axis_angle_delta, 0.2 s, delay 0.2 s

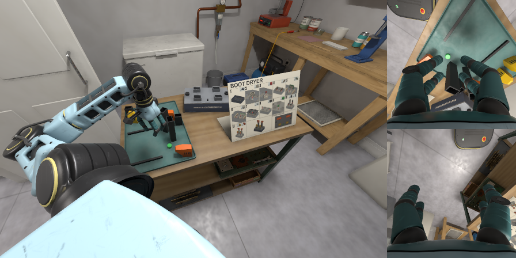R 381 -260 314, 0 0 -100, 0 100 0, 112, tips 19 -66 131, 19 66 131, -19 66 131, -19 -66 131. L 286 430 182, 3 1 -100, -14 99 1, 31, tips 19 24 131, 19 -23 131, -19 -24 131, -19 23 131. Base. Head 42 48. Camera 110 53 605, 50 45 -74, 67 -74 0

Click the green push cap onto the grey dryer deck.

right position: 0.0 0.0 0.0
left position: 2.0 -1.6 -6.2; rotation: -0.08 0.09 0.99 7.0; gripper: 3.1; thumb: 0.0 0.0 -0.1; index: 0.0 0.0 0.0; middle: 0.0 0.1 0.0; ring: 0.0 0.0 0.0
base: 0.0 0.0 0.0
